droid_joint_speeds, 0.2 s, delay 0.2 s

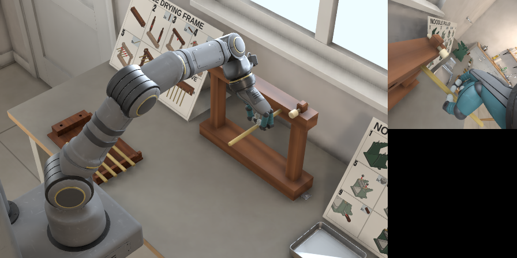R joints 30 33 37 80 124 -83 -73, 524 -140 253, -1 0 -100, -4 -100 0, 1, tips 15 28 90, 16 46 91, 5 37 55. Torso joints 550. Base. Camera -356 -891 1280, 49 56 -67, 74 -67 -2

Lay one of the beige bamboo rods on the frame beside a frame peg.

[-0.03, 0.06, -0.01, -0.07, -0.02, -0.02, -0.01, 1.00, 0.000, 0.000, 0.000, 0.000, 0.000, 0.000, 0.000, 0.000, 0.000, 0.000, 0.000, 0.000, 0.00]
